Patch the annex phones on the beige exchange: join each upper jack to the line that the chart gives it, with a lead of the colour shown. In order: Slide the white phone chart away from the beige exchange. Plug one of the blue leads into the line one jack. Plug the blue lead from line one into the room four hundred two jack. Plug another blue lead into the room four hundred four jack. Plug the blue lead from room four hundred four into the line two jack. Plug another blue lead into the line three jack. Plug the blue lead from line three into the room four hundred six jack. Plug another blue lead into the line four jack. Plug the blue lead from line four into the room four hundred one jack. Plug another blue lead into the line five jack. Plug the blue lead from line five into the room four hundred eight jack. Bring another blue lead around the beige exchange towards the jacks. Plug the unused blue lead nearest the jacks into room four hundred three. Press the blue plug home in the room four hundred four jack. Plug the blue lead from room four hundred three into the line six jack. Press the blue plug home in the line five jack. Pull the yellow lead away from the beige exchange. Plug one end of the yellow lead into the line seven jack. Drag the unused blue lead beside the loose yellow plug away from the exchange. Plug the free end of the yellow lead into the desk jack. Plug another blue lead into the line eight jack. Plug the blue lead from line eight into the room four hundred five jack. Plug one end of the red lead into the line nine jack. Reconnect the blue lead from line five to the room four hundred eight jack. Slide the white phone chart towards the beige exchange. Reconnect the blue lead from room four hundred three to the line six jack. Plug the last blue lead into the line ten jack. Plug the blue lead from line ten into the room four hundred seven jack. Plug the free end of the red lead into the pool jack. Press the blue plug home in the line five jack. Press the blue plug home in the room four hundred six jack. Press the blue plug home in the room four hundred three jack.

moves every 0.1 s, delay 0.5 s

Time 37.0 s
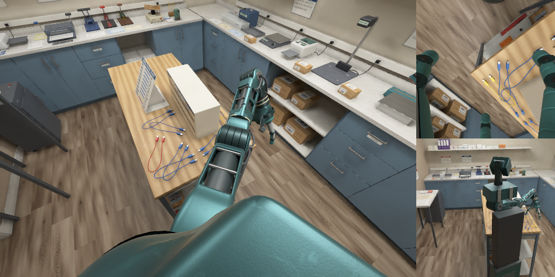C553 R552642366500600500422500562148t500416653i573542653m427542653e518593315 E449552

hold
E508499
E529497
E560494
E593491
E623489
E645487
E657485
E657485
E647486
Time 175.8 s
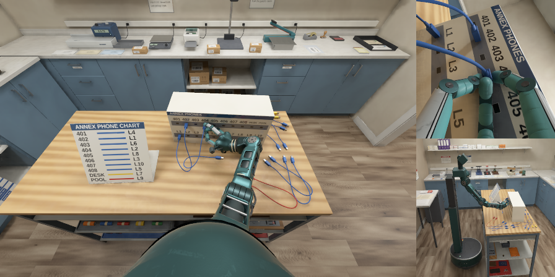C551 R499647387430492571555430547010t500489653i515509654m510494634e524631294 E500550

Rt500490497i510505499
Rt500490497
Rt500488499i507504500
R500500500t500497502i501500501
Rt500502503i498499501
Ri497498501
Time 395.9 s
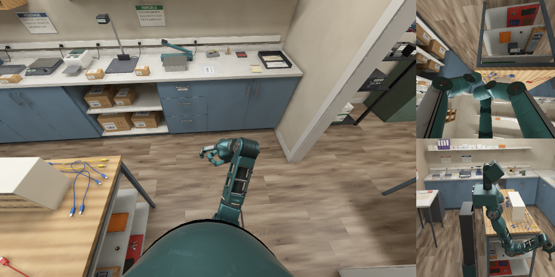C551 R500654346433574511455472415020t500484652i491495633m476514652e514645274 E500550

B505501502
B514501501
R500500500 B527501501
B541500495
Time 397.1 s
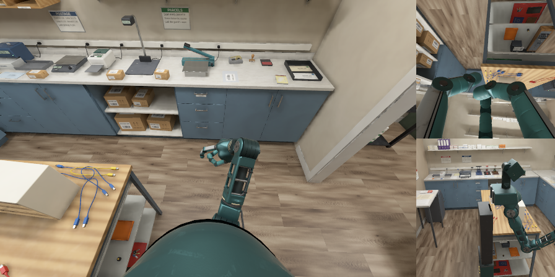C551 R501654346433574511455472415020t500484652i491495633m476514652e514645274 E500550

B518499499
B506499502
B501499508
B500499516
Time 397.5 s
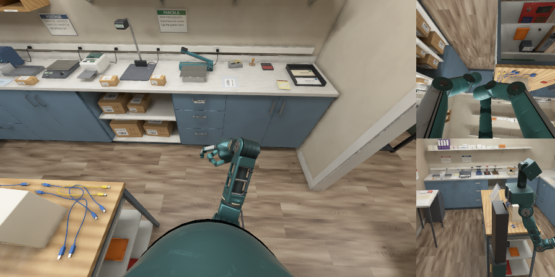C551 R501654346433574511455472415020t500484652i491495633m476514652e514645274 E500550

B502499523
B504499530
B506499536
B506499543
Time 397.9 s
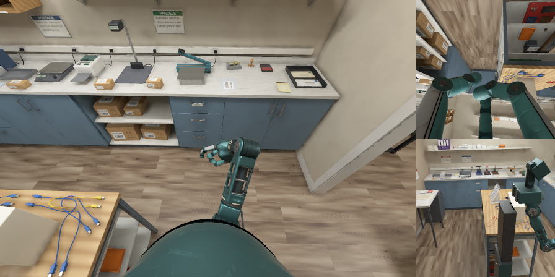C551 R501654346433574511455472415020t500484652i491495633m476514652e514645273 E500550

R499499499 B507499549
B508499555
B508499561
R499501501 B509499566
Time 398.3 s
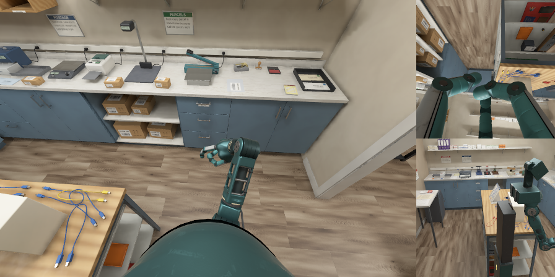C551 R501653346433573511455472415020t500484652i491495633m476514652e514645275 E500550

B510499571
B511499576
B511499581
B512500584
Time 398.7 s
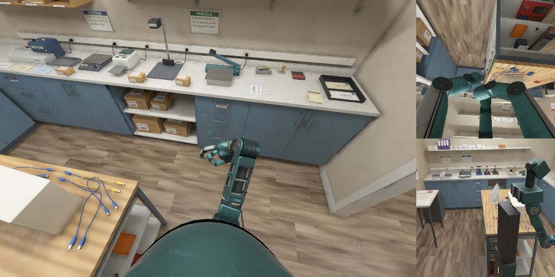C551 R501653346433573511455472415020t500484652i491495633m476514652e514645275 E500550

B512500587
R499500500 B513500590
B513500592
B513500593
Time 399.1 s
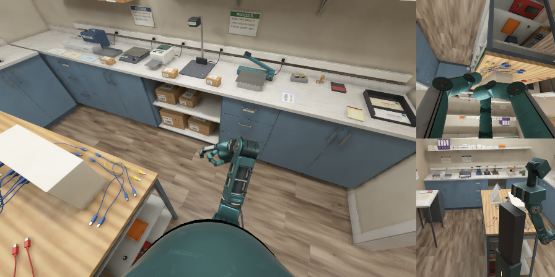C551 R500654346433573511455472415020t500484652i491495633m476514652e513645274 E500550

B513500594
B513500593
B513500593
B513500592
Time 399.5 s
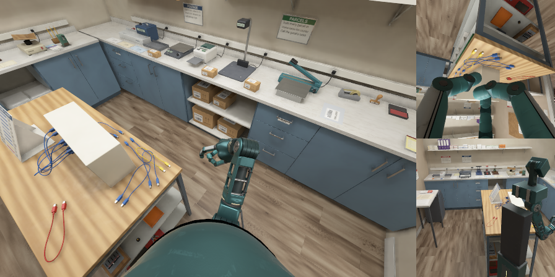C551 R500654346433573511455472415020t500484652i491495633m476514652e514645275 E500550

B513500590
B513500587
B512500583
B512500580
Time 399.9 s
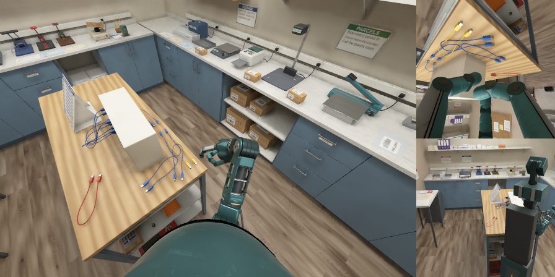C551 R500654346433573511455472415020t500484652i491495633m476514652e514645274 E500550

B511500576
B510500570
B509500565
B509499558
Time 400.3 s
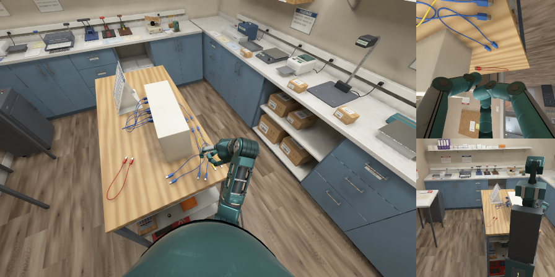C551 R500654346433574511455472415020t500484652i491495633m476514652e514645274 E500550

B508499552
R501500500 B507499545
B506499538
B505499530
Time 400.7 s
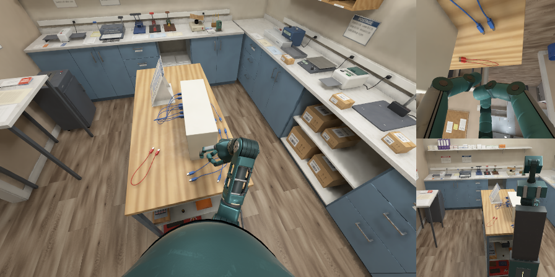C551 R500654346433574511455472415020t500484652i491495633m476514652e514645274 E500550

B503499523
R501499499 B502499514
R502499499 B501499506
hold
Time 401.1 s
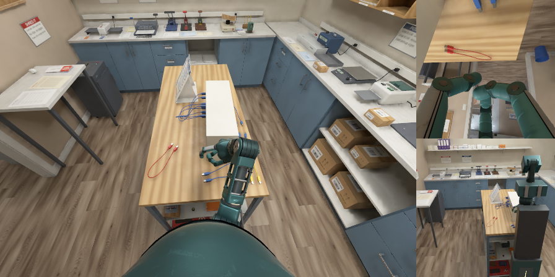C551 R500654346433574511455472415020t500484652i491495633m476514652e514645274 E500550

hold
hold
hold
hold
